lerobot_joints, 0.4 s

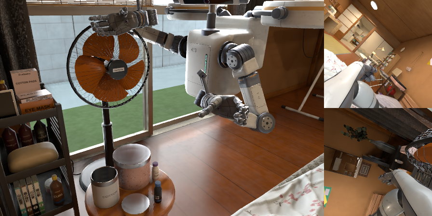R joints 113 41 -82 125 -147 75 10, 496 -20 864, 67 73 16, 74 -61 -30, 96, tips 15 -12 123, 21 106 124, 4 106 125, -13 107 122, -28 104 102. L joints -14 25 -13 140 100 93 -41, 342 363 619, 84 53 0, 51 -81 -27, 91, tips 15 12 123, 19 -105 124, 4 -83 122, -13 -90 122, -28 -97 106. Torso joints 116. Camera 829 762 885, -53 -75 -39, -82 57 1
{"right_j1.pos": 112.9, "right_j2.pos": 41.4, "right_j3.pos": -81.6, "right_j4.pos": 125.1, "right_j5.pos": -146.5, "right_j6.pos": 75.2, "right_j7.pos": 9.9, "right_grip.pos": 100, "right_thumb_x.pos": 14.9, "right_thumb_y.pos": -12.0, "right_thumb_z.pos": 123.1, "right_index_x.pos": 21.1, "right_index_y.pos": 105.6, "right_index_z.pos": 124.3, "right_middle_x.pos": 3.9, "right_middle_y.pos": 106.3, "right_middle_z.pos": 125.3, "right_ring_x.pos": -12.6, "right_ring_y.pos": 106.7, "right_ring_z.pos": 121.6, "right_little_x.pos": -28.2, "right_little_y.pos": 104.3, "right_little_z.pos": 102.2, "left_j1.pos": -13.9, "left_j2.pos": 24.7, "left_j3.pos": -13.3, "left_j4.pos": 139.8, "left_j5.pos": 99.8, "left_j6.pos": 93.4, "left_j7.pos": -41.5, "left_grip.pos": 95, "left_thumb_x.pos": 15.0, "left_thumb_y.pos": 12.0, "left_thumb_z.pos": 123.1, "left_index_x.pos": 19.1, "left_index_y.pos": -105.5, "left_index_z.pos": 124.2, "left_middle_x.pos": 3.7, "left_middle_y.pos": -83.4, "left_middle_z.pos": 122.5, "left_ring_x.pos": -12.7, "left_ring_y.pos": -89.9, "left_ring_z.pos": 122.3, "left_little_x.pos": -27.6, "left_little_y.pos": -97.5, "left_little_z.pos": 105.5, "t1.pos": 116.0}

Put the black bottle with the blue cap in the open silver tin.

{"right_j1.pos": 112.9, "right_j2.pos": 41.4, "right_j3.pos": -81.6, "right_j4.pos": 125.1, "right_j5.pos": -146.5, "right_j6.pos": 75.2, "right_j7.pos": 9.9, "right_grip.pos": 100, "right_thumb_x.pos": 14.9, "right_thumb_y.pos": -12.0, "right_thumb_z.pos": 123.1, "right_index_x.pos": 21.1, "right_index_y.pos": 105.6, "right_index_z.pos": 124.3, "right_middle_x.pos": 3.9, "right_middle_y.pos": 106.3, "right_middle_z.pos": 125.3, "right_ring_x.pos": -12.6, "right_ring_y.pos": 106.7, "right_ring_z.pos": 121.6, "right_little_x.pos": -28.2, "right_little_y.pos": 104.3, "right_little_z.pos": 102.2, "left_j1.pos": -13.9, "left_j2.pos": 24.7, "left_j3.pos": -13.3, "left_j4.pos": 139.8, "left_j5.pos": 99.8, "left_j6.pos": 93.4, "left_j7.pos": -41.5, "left_grip.pos": 74, "left_thumb_x.pos": 15.0, "left_thumb_y.pos": 11.9, "left_thumb_z.pos": 123.1, "left_index_x.pos": 15.7, "left_index_y.pos": -105.6, "left_index_z.pos": 124.2, "left_middle_x.pos": 6.0, "left_middle_y.pos": -43.8, "left_middle_z.pos": 77.9, "left_ring_x.pos": -9.7, "left_ring_y.pos": -38.9, "left_ring_z.pos": 70.3, "left_little_x.pos": -21.8, "left_little_y.pos": -38.4, "left_little_z.pos": 62.3, "t1.pos": 116.0}
